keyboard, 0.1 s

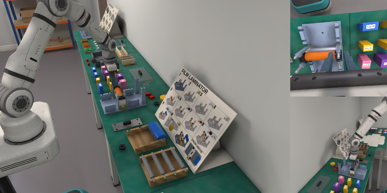R -204 663 1183, 0 100 0, -34 0 94, 28. Base. Camera 789, -1 55 84, 100 3 0

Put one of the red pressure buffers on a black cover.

> d7 r7
